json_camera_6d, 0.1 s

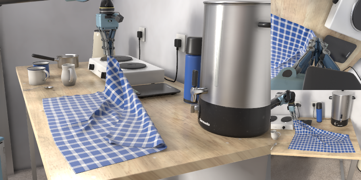R -117 -171 1392, 1 96 28, 87 -14 46, 2. Camera 1273, 0 -96 -26
{"arm": {"position": [-0.117, -0.171, 1.392], "rotation": [-0.485, -0.240, 0.841, 0.874, -0.143, 0.464], "gripper": 0.002}}

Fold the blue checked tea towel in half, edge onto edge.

{"arm": {"position": [-0.171, -0.179, 1.375], "rotation": [-0.326, -0.255, 0.910, 0.945, -0.092, 0.313], "gripper": 0.000}}
